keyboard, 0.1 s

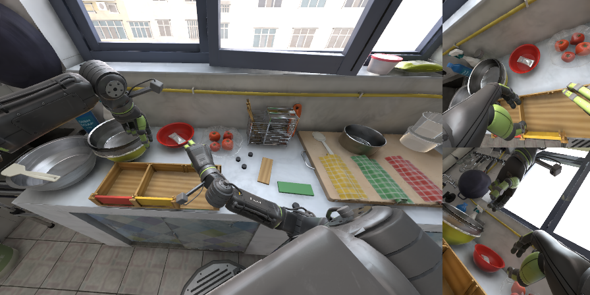R -119 430 392, -36 63 69, -30 -78 55, 27, tips 15 26 124, 24 68 126, 6 68 125, -10 41 65, -21 39 60. L -253 343 370, 12 95 -29, 36 -31 -88, 34, tips 15 -22 125, 24 -71 126, 6 -71 125, -10 -40 66, -21 -39 59. Base. Head -25 45. Camera 613, 0 71 71, 100 0 0

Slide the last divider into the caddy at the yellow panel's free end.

R> d12 f3 w4 k3 q1 l2 z12 thumb 0 -5 0 index 0 4 0 middle 0 4 0
